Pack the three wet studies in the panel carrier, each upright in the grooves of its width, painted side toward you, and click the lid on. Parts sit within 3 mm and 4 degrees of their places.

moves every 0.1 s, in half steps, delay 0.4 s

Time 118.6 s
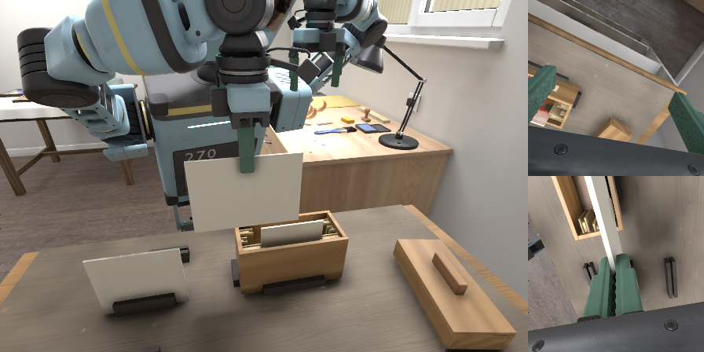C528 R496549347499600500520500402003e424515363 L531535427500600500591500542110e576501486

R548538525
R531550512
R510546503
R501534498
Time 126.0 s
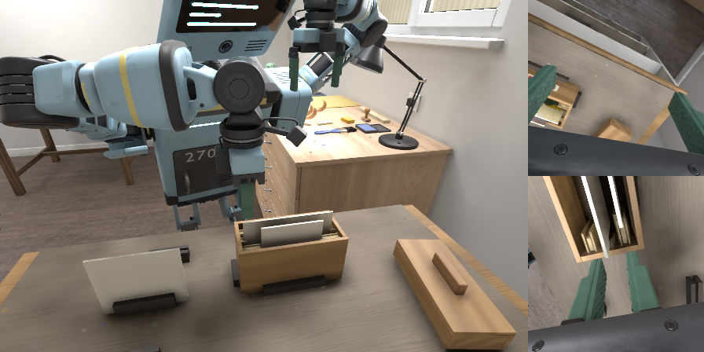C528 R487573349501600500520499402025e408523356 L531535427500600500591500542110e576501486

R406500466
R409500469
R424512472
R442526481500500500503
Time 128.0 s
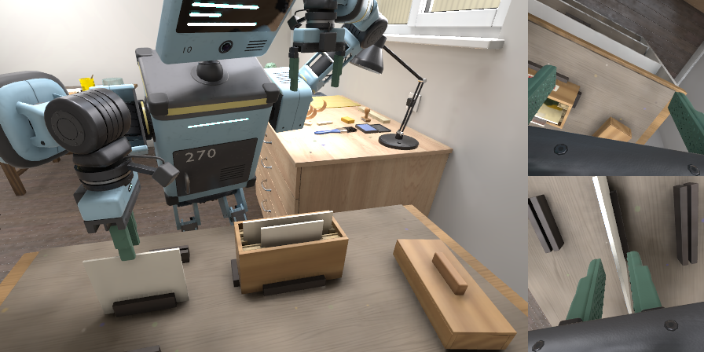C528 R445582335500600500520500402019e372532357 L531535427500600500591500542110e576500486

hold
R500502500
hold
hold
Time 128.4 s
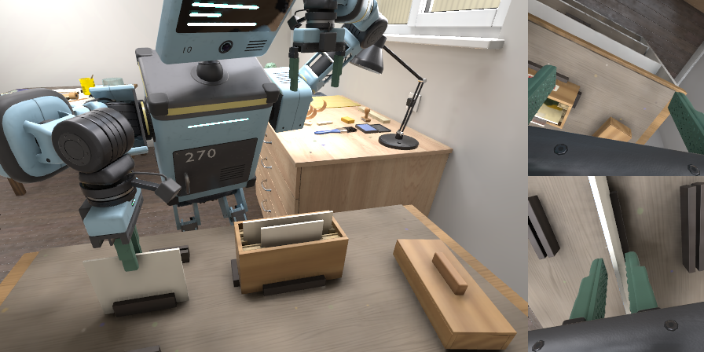C528 R445588335500600500520500402019e371535357 L531535427500600500591500542110e576500486

R500500500500500500481
hold
hold
hold
hold
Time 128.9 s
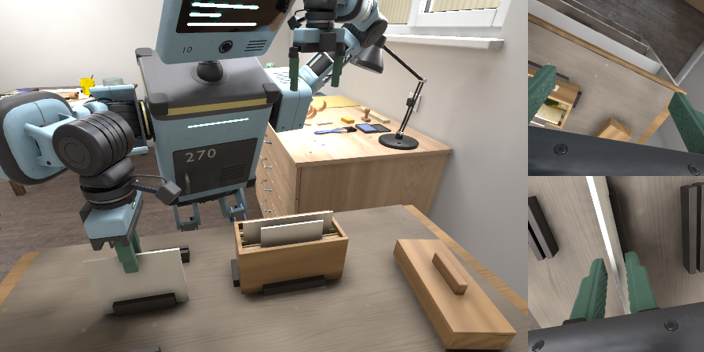C528 R445589335500600500520500402019e371536357 L531535427500600500591500542110e576500486

hold
R500490500
R500476500
R500460500
R502448501
R506436502e513468507
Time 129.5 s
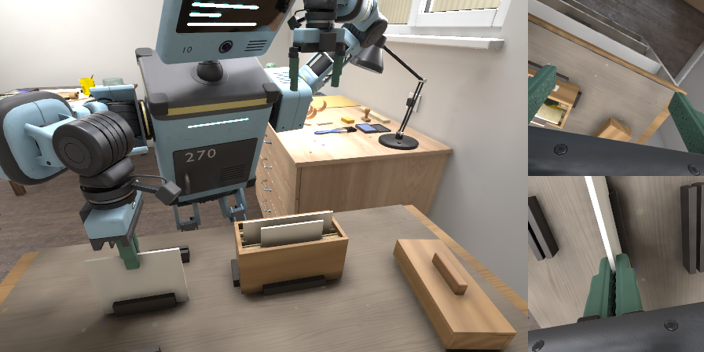C528 R445589335500600500520500402003e371536357 L531535427500600500591500542110e576500486

R512428504e520462507
R520428507e526464504
R526430509e529466504
R530430510
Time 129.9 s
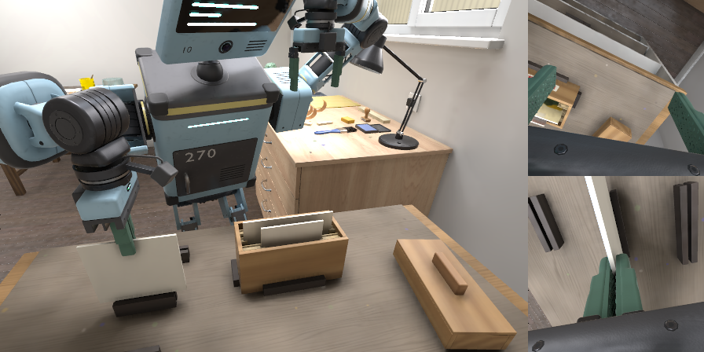C528 R445578335500600500520500402003e372531358 L531535427500600500591500542110e576501486

R533432512
R540436517
R548446522
R560466529
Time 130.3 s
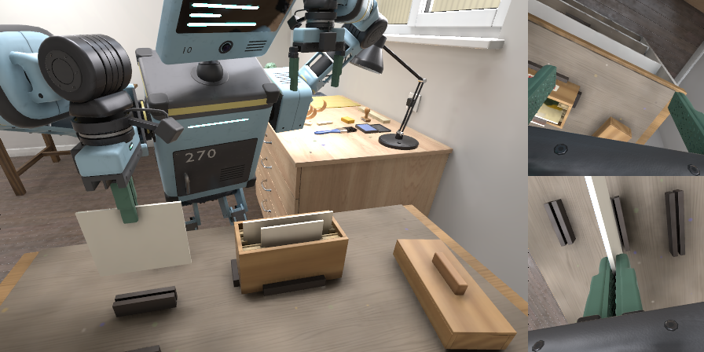C528 R450564336500600500520500402003e376525359 L531535427500600500591500542110e576501486

R568486532e559476503
R573496533e561480505
R573498533e564484504
R571498534e563488506
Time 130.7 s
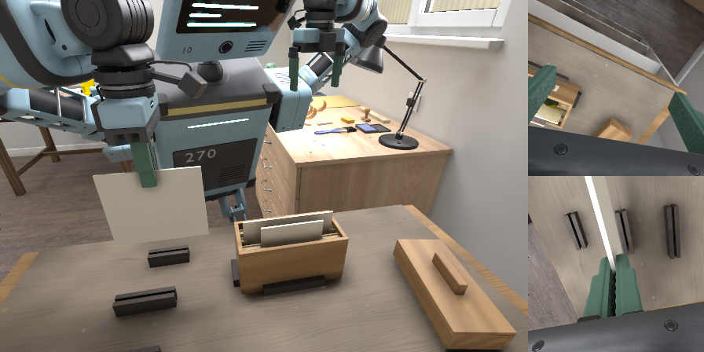C528 R461551341500600500520500402003e389517359 L531535427500600500591500542110e576501486

R569498535e563488509
R569498538500500500500
R571498539
R573500536
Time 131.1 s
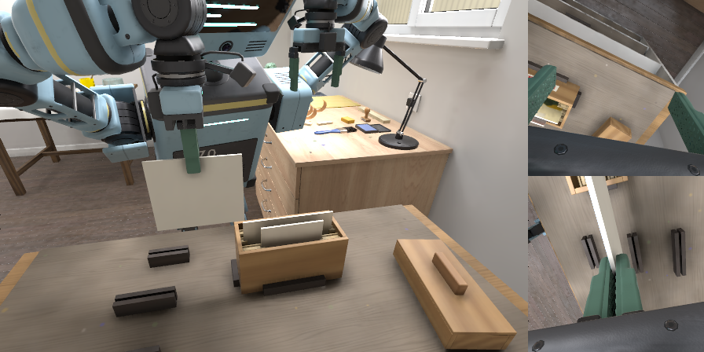C528 R476550348500600500520500402003e402514361 L531535427500600500591500542110e576500486

R574500531
R573500528
R572504527
R566522525
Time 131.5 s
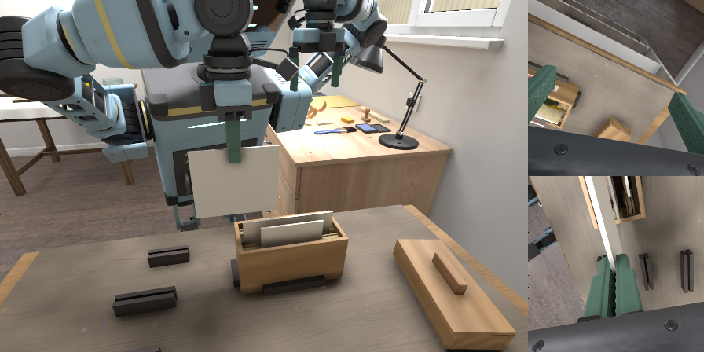C528 R490550356500600500520500402003e413512363 L531535427500600500591500542110e576501486

R556542518
R533550509e524516500
R510546503e505512494
R500534500e493508493
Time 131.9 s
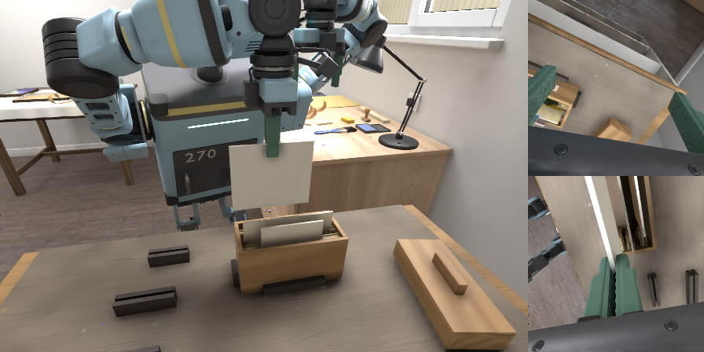C528 R505551362500600500520500402003e429513367 L531535427500600500591500542110e576501486

R498522499
R500508500
hold
hold
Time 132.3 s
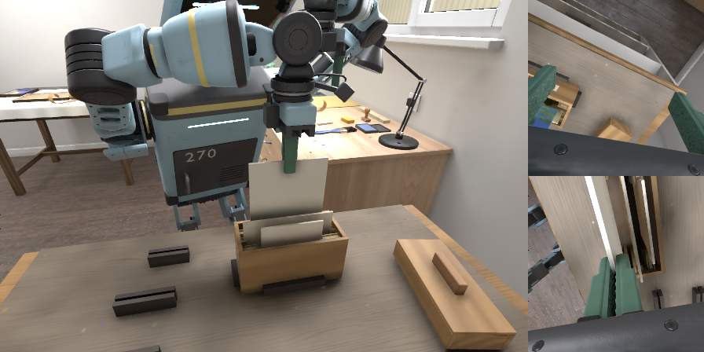C528 R511561364500600500520500402003e435516368 L531535427500600500591500542110e576500486

hold
R499502502
hold
R500504500
R501506498
R500510500
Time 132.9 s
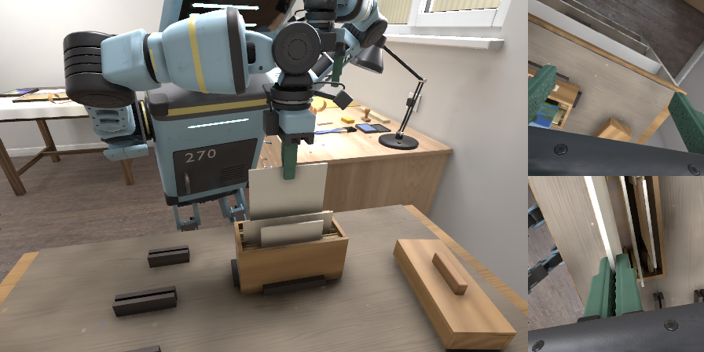C528 R511563364500600500520500402003e435517367 L531535427500600500591500542110e576501486

R499510502
R497510500
R500512500
R500514500
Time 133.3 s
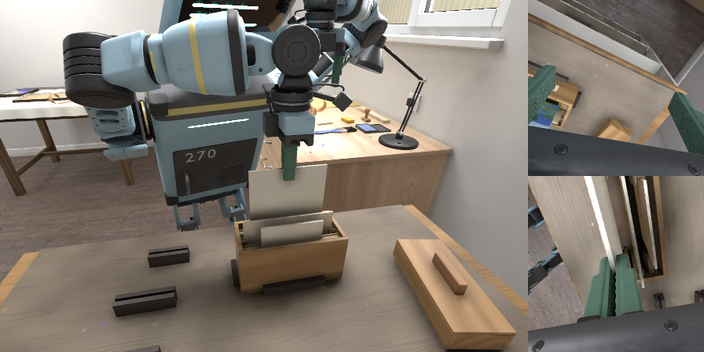C528 R511564364500600500520500402003e434517367 L531535427500600500591500542110e576501486

R500514500
R500512500
R499512502
R500512500
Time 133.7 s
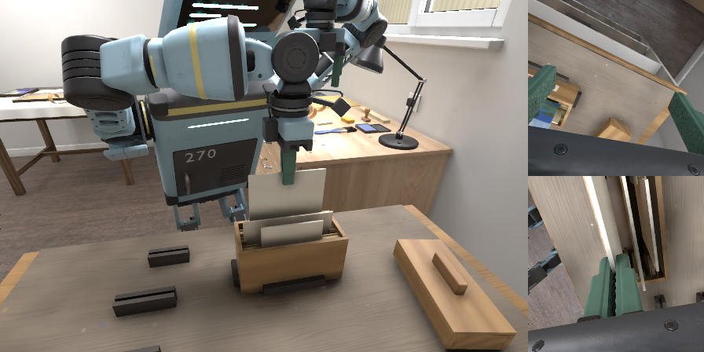C528 R511566364500600500520500402003e434518366 L531535427500600500591500542110e576501486

R500510500
hold
hold
hold
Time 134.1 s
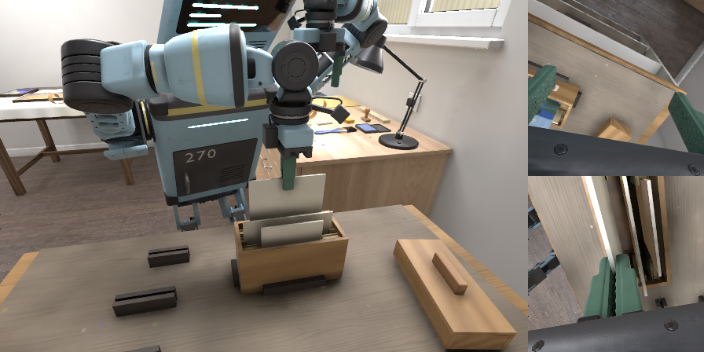C528 R511569364500600500520500402003e434519365 L531535427500600500591500542110e576501486

R502502501
R502506501
R500512500
R498518499
R498522499
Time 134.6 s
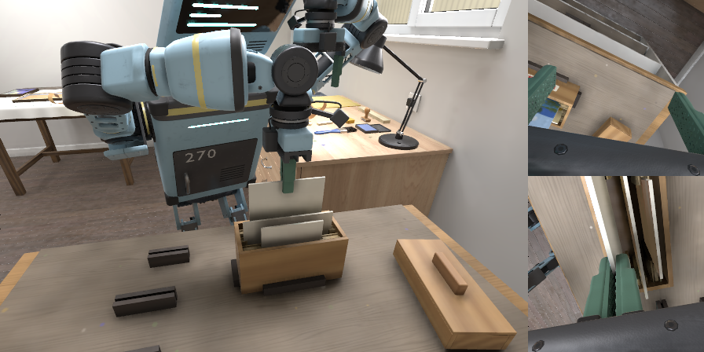C528 R511571364500600500520500402003e434520365 L531535427500600500591500542110e576501486

R500524500
R500526500
R500526500
R500526500
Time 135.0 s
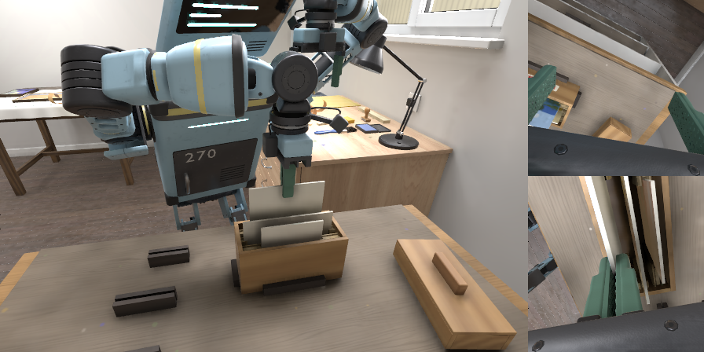C528 R511574364500600500520500402003e434521364 L531535427500600500591500542110e576501486

R502524501
R502526501
R500526500
R500522500
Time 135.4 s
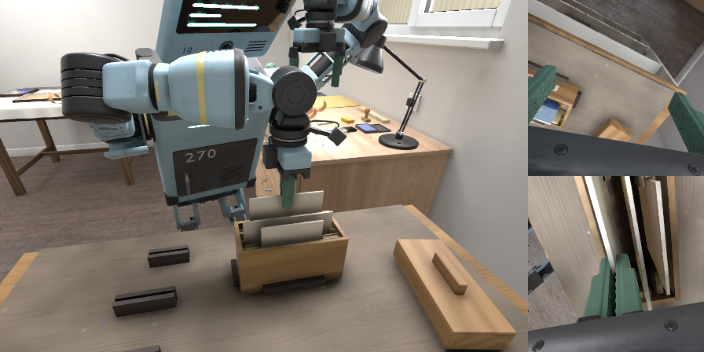C528 R511579364500600500520500402003e434523363 L531535427500600500591500542110e576501486

R500516500
R497510500
R497506500
R497504500
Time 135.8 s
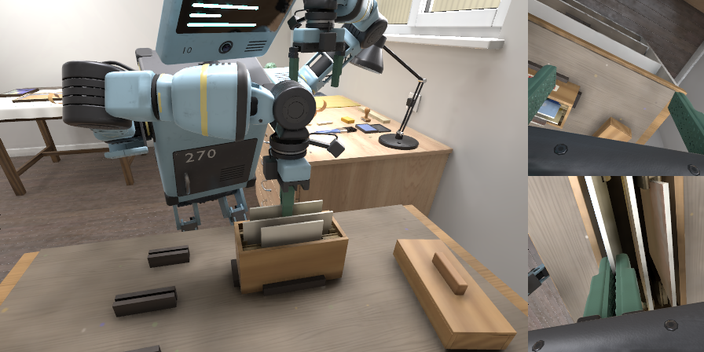C528 R511585364500600500520500402003e434526361 L531535427500600500591500542110e576501486

hold
hold
hold
R500500500500500500514
